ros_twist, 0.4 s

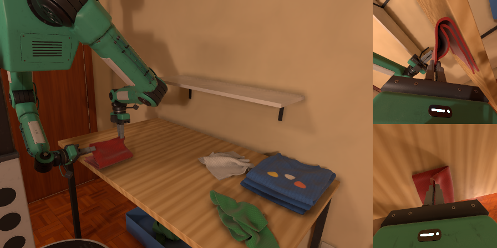R 423 88 105, -6 -12 -99, 2 -99 12, 4. L 257 73 82, 100 2 -4, -4 73 -69, 5. Base. Camera -230 -973 584, 70 64 -32, 69 -72 4

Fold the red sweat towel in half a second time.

right_twist: {linear: {x: -0.004, y: 0.061, z: -0.057}, angular: {x: -0.05, y: 0.01, z: 0.03}}
right_gripper: {position: 0.002}
left_twist: {linear: {x: -0.004, y: 0.047, z: -0.045}, angular: {x: -0.71, y: -0.02, z: 0.05}}
left_gripper: {position: 0.002}
cmd_vel: {linear: {x: 0.000, y: 0.000}, angular: {z: 0.000}}
